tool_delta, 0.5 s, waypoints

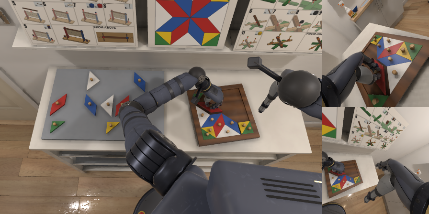R 338 592 312, 0 100 0, 65 0 76, 96, tips 15 -12 123, 21 106 124, 4 106 125, -13 107 122, -28 104 102. L 265 1008 470, 0 100 0, -96 0 27, 6, tips 15 -35 125, 23 -54 125, 7 -57 126, -10 -41 63, -22 -39 57. Base. Camera 1057, 2 91 41, 100 -3 0

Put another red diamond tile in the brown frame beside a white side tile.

R500500500 L501499509500500497494t499496499i500501499m500504498r500500500l501500501 B500500500
